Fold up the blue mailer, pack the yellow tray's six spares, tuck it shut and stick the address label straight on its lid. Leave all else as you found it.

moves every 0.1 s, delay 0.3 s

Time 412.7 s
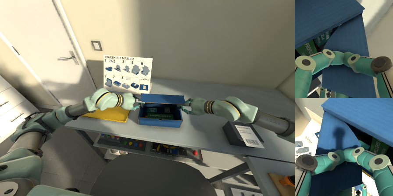C542 R549608351449558564440529426001t500495645i506502645m489510648e632571269 L489608358562558552456471585001t500505644i506497643m490489648e389591306 E509542

R498510498502492499500 L503510497502509501500
R497508498500494500500
hold
hold
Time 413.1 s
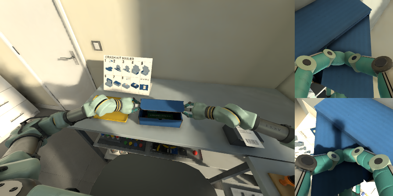C542 R550612350446554564447537424002t500494645i506502645m489511648e634573266 L488612357566554553463463585002t500506645i505498642m489489647e386593301 E509542

hold
R495505495 L505505496496506498500
R494505492497497503500 L504505494496507498500
R492505486497498503500 L503505491496508498500
R491504481497499502500 L503505488496509498500
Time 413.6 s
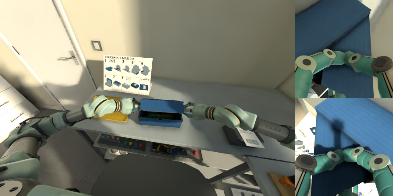C542 R550613350446554564448539424002t500494645i506502645m489511648e634574265 L488612357565554553464461585002t500506645i505498642m490489647e385593301 E509542

R490504477497500502500 L502505486496509498500
R490503477497500502500 L502504484496509498500
R491503479 L502504485496509498500
R492503484498498502500 L502503488
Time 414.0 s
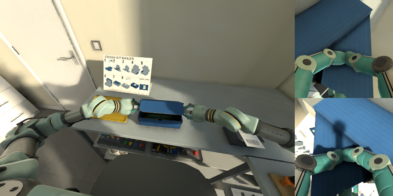C542 R550613346448554566446538425002t500494645i506501645m489510648e634575263 L487612355567554551466461586002t500506645i506499642m490489647e384592299 E509542

L503504492
R494503494
hold
hold
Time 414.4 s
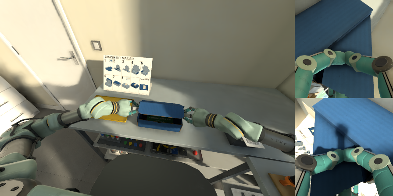C542 R548613341450554568443538428002t500494645i506501645m488510648e635577260 L486612352569554548469461587002t500507645i505499642m489489647e382592298 E509542

R498501499499493500500 L505501497499507501500
R500499502500491498500 L505498499500508503500i478511482
R501498503500491497500 L506496498500508503500t500485491i485507490m522517483
R499498502 L506496497t500498498i497500499m509509494
R498498500 L505497496t500515502i513491504m493500499
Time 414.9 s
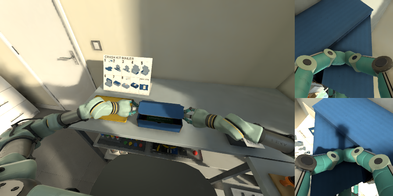C542 R548613340450554568443539427002t500494645i506501645m488510648e635578260 L486612352569554548470461587002t500506645i505499642m489489647e381591297 E509542

L504498495499506499500t500510502i509494504m498502499
R496499498 Lt500519503i514491504m492496500
L501499496500505499500t500517502i510494502m491495500
L500498493t500516501m491495500
